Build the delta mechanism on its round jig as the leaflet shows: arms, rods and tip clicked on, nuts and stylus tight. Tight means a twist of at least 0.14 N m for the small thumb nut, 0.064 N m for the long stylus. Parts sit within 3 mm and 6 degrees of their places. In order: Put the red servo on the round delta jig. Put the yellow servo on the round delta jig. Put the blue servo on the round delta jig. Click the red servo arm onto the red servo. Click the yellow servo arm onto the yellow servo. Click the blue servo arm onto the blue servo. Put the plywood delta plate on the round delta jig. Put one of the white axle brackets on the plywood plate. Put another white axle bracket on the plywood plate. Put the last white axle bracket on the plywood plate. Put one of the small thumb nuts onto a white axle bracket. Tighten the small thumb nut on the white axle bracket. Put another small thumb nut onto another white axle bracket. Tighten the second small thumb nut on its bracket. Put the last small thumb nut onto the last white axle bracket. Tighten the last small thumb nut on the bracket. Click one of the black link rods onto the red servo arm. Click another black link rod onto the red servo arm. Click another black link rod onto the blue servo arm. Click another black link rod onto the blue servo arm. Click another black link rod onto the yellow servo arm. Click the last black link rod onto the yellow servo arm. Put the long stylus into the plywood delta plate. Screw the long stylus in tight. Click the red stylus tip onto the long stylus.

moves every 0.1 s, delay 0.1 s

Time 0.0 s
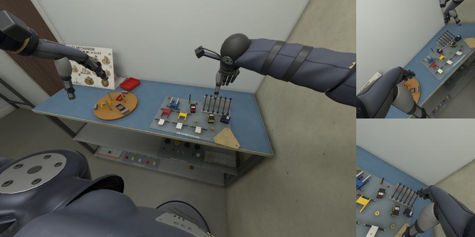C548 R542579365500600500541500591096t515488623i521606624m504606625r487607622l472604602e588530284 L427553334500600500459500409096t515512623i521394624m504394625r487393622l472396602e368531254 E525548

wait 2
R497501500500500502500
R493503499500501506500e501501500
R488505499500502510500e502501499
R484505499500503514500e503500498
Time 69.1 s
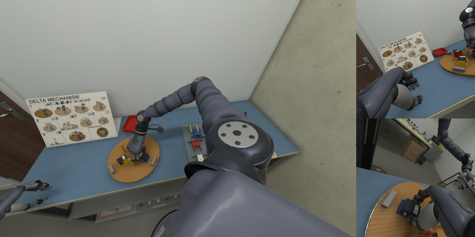C546 R446654331495600500464498407032t515523624i524570626m506570625r490543556l478542551e522568363 L361641282527588538519534408020t515470624i521436626m504436625r488435622l473433610e401610181 E445546

Rt500495500m500504500r500496504l501497503
Ri500503500r500499505l501498506
Rt500499500m500501500r500499503l501499504
Rr500500506l500500502
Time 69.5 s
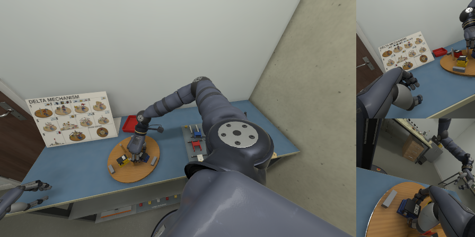C546 R446654331495600500464498407042t515518624i524576626m506575625r490541560l478540555e522568363 L361641282527588538519534408020t515470624i521436626m504436625r488435622l473433610e401610181 E445546

Rl500500502
Rr500499505
Rr500500502
Rl500500502
hold
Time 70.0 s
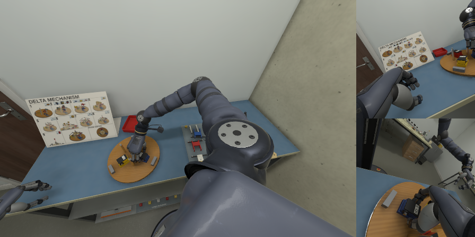C546 R446654331495600500464498407042t515518624i524575626m506575625r490540566l478540557e522568363 L361641282527588538519534408020t515470624i521436626m504436625r488435622l473433610e401610181 E445546

R500494500t500493500i500507500m500508500
R500484500m500510500l501500501
R500471500500501500500m500510500
R501458500500502500500m499506500l501499501e514478503
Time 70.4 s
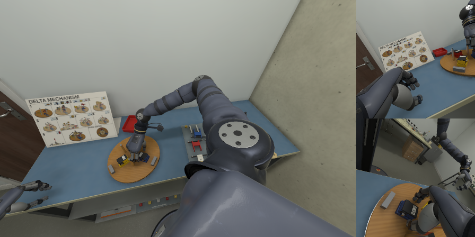C546 R446649330495600500464498407055t515513624i524581626m507583625r490540566l478540559e523567363 L361641282527588538519534408020t515470624i521436626m504436625r488435622l473433610e401610181 E445546

R513460502500506500500m499501500
R531475507500512499500m500498500
R545490510499516499500m500496500
R551499511499517499500
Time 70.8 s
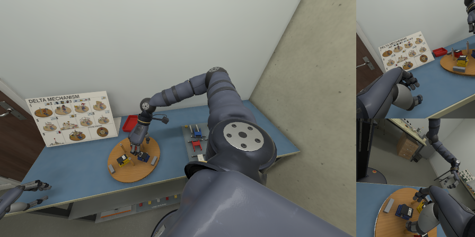C546 R455635333495600501453498412058t515511624i524582626m506585625r490540566l479539560e535559363 L361641282527588538519534408020t515470624i521436626m504436625r488435622l473433610e401610181 E445546

R551505510499518499500m500498500
R549507510499518499500
R548507510500517499500
R549507510500517498500
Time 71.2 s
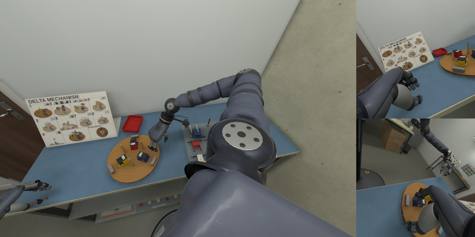C546 R476637337496600501431498428056t515511624i524582626m506582625r490540566l479539560e561557355 L360641282527588538519534408020t515470624i521436626m504436625r488435622l473433610e401610181 E445546

R549508510499517499500
R549508511499517499500
R549508511500517499500e539494463
R549509510500517499500
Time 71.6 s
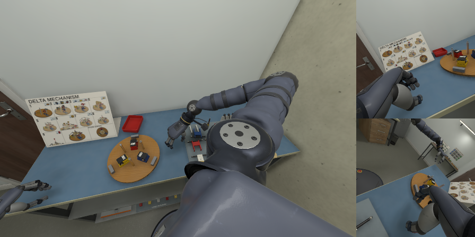C546 R497640342498600501415499448056t515511624i524582626m506582625r490540566l479539560e581553342 L360641282527588538519534408020t515470624i521436626m504436625r488435622l473433610e401610181 E445546

R548511510499517499500
R548515510499517499500
R541519509500516499500
R530520507500513499500
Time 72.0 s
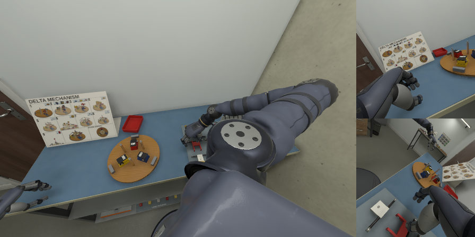C546 R518646346499600500404499472056t515511624i524582626m506582625r490540566l479539560e594551326 L360641282527588538519534408020t515470624i521436626m504436625r488435622l473433610e401610181 E445546

R518518505499509499500
R508514503500506499500
R503509501500504500500
hold
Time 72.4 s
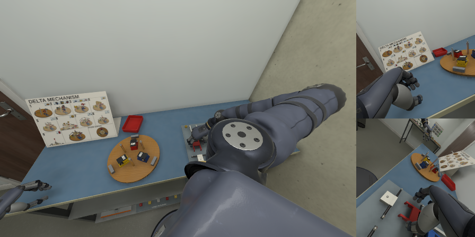C546 R525653348500600500401500484056t515511624i524582626m506582625r490540566l479539560e597553321 L361641282527588538519534408020t515470624i521436626m504436625r488435622l473433610e401610181 E445546

hold
hold
R499500500
hold
hold
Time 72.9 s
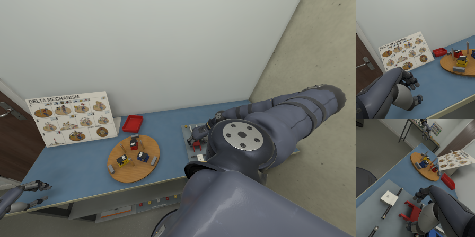C546 R525654348499600500401499485056t515511624i524582626m506582625r490540566l479539560e597553321 L361641282527588538519534408020t515470624i521436626m504436625r488435622l473433610e401610181 E445546

R500501500500499499500
R500503500
R500511500
R500518500
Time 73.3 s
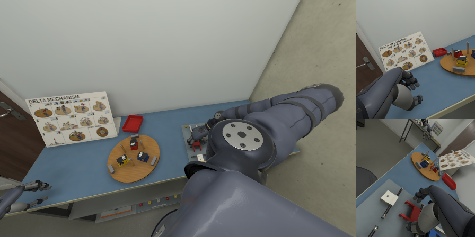C546 R525654348500600500401500484056t515511624i524582626m506582625r490540566l479539560e596553322 L360641282527588538519534408020t515470624i521436626m504436625r488435622l473433610e401610181 E445546

R500516501501500500500
R500509500
hold
hold
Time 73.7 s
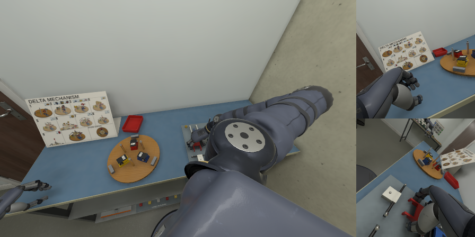C546 R525661348500600500401500484056t515511624i524582626m506582625r490540566l479539560e595556324 L361641282527589538519534408020t515470624i521436626m504436625r488435622l473433610e401610181 E445546

R500500500
hold
Rt500504500i500496500m500496500
Rt500505500i500495500m500495500
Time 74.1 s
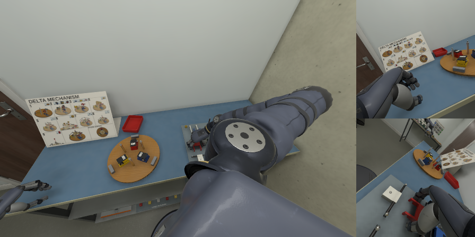C546 R525661348500600500401500484056t515511624i524582626m506582625r490540566l479539560e595557325 L361641282527588538519534408020t515470624i521436626m504436625r488435622l473433610e401610181 E445546

Ri500495500m500495500
Rt500504500i500495500m500495500
Rt500504500i500494500m500495500
Rt500504500i500494500m500495500
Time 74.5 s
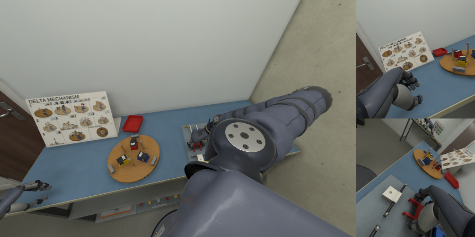C546 R525661348500600500401500484045t515516624i524576626m506576625r490540566l479539560e595557325 L361641282527588538519534408020t515470624i521436626m504436625r488435622l473433610e401610181 E445546

Rt500501500i500499500m500499500
Rt501515497i499494498m500494498r500500499l500500498
Rt503530493i498487497m500488496r500500497l500500497
Rt504539487i498481495m500482493l501500497
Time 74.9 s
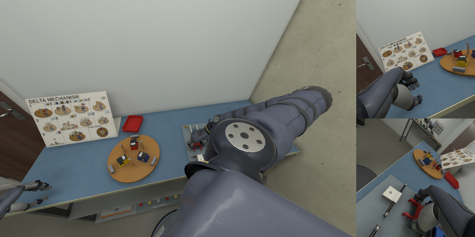C546 R525661348500600500401500484042t515517624i524574625m506574625r490540565l479539559e595557325 L361641282527588538519534408020t515470624i521436626m504436625r488435622l473433610e401610181 E445546

Rr500500497l501501497
Rt503538487i498479494m499480493r500500497
Rl500500498
Rr500500497l500500498
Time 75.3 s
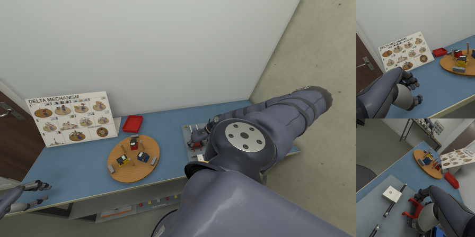C546 R525661348500600500401500484040t515519624i524574625m507574625r490540562l479540555e595557325 L361641282527588538519534408020t515470624i521436626m504436625r488435622l473433610e401610181 E445546

hold
Ri498479495r500501498l501499500
hold
hold
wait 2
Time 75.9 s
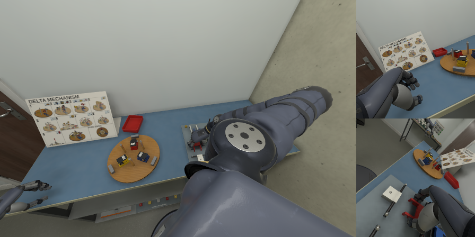C546 R525661348500600500401500484040t515519624i524573625m506574625r490541559l479538554e595557325 L361641282527588538519534408020t515470624i521436626m504436625r488435622l473433610e401610181 E445546

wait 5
R497490500
R491480500
R476475501500499500500
R462475503
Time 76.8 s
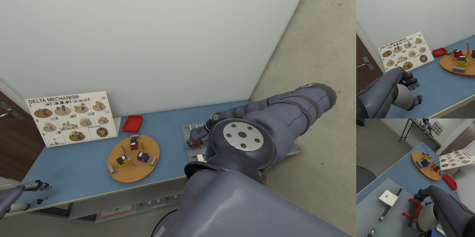C546 R522655348500600500401500484040t515519624i524573625m506573625r490541559l479538554e595554324 L360641282527588538519534408020t515470624i521436626m504436625r488435622l473433610e401610181 E445546

R453479505
R451483505
R450484504500499500500
R451485503
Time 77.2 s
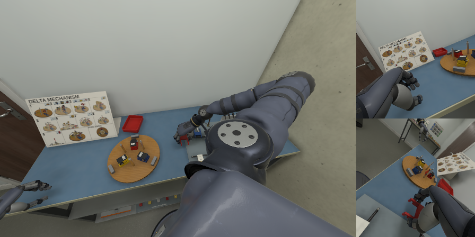C546 R502646350500600500401501483040t515519624i524573625m506573625r490541559l479538554e587551335 L361641282527589538519534408020t515470624i521436626m504436625r488435622l473433610e401610181 E445546

R450486503
R450486504500500500500
R450486505
R450486505500500500500
